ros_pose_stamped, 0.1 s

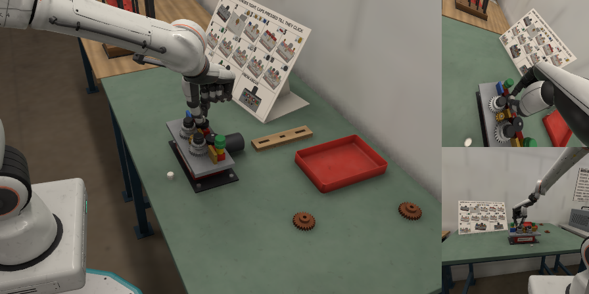R 510 210 125, 0 0 -100, 55 84 0, 0, tips 23 52 176, 23 83 177, 9 63 90, -15 61 80, -31 59 73. Base. Camera 358 -676 755, 17 75 -64, 98 -22 0
pose: {position: {x: 0.5098, y: 0.2095, z: 0.1253}, orientation: {x: 0.286, y: 0.958, z: -0.001, w: 0.001}}
gripper: {position: 0.0004}
thumb: {thumb_x: 0.0225, thumb_y: 0.0517, thumb_z: 0.1759}
index: {index_x: 0.0232, index_y: 0.0834, index_z: 0.1774}
middle: {middle_x: 0.0094, middle_y: 0.0635, middle_z: 0.0896}
ring: {ring_x: -0.0145, ring_y: 0.0607, ring_z: 0.0799}
little: {little_x: -0.0312, little_y: 0.0593, little_z: 0.0725}
base: {forward: 0.0000, left: 0.0000, turn_left: 0.000}

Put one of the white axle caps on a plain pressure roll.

pose: {position: {x: 0.5095, y: 0.2093, z: 0.1233}, orientation: {x: 0.286, y: 0.958, z: -0.001, w: 0.001}}
gripper: {position: 0.0000}
thumb: {thumb_x: 0.0246, thumb_y: 0.0743, thumb_z: 0.1680}
index: {index_x: 0.0265, index_y: 0.0613, index_z: 0.1693}
middle: {middle_x: 0.0094, middle_y: 0.0635, middle_z: 0.0890}
ring: {ring_x: -0.0146, ring_y: 0.0609, ring_z: 0.0792}
little: {little_x: -0.0301, little_y: 0.0589, little_z: 0.0727}
